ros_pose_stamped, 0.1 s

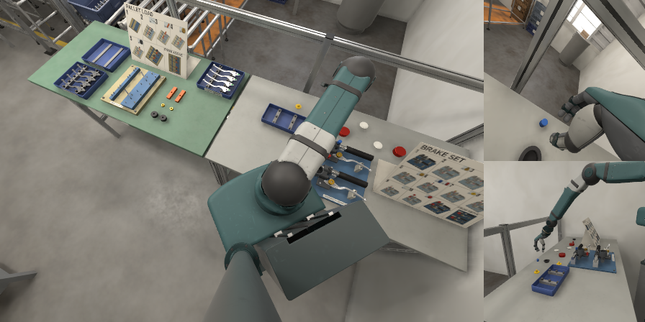R 425 -605 90, -1 2 -100, 50 -87 -3, 32, tips 15 24 124, 23 71 126, 6 71 125. Base. Head -25 68. Camera -8 148 934, 34 -16 -93, -42 -91 0
pose: {position: {x: 0.4250, y: -0.6046, z: 0.0899}, orientation: {x: -0.966, y: -0.258, z: 0.003, w: 0.012}}
gripper: {position: 0.0320}
thumb: {thumb_x: 0.0152, thumb_y: 0.0236, thumb_z: 0.1242}
index: {index_x: 0.0234, index_y: 0.0706, index_z: 0.1257}
middle: {middle_x: 0.0062, middle_y: 0.0705, middle_z: 0.1255}
base: {forward: 0.0000, left: 0.0000, turn_left: 0.000}
head: {pan: -0.437, tilt: 1.188}

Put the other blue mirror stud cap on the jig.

pose: {position: {x: 0.4372, y: -0.6217, z: 0.0747}, orientation: {x: -0.966, y: -0.260, z: 0.002, w: 0.003}}
gripper: {position: 0.0319}
thumb: {thumb_x: 0.0153, thumb_y: 0.0235, thumb_z: 0.1243}
index: {index_x: 0.0234, index_y: 0.0708, index_z: 0.1258}
middle: {middle_x: 0.0062, middle_y: 0.0706, middle_z: 0.1254}
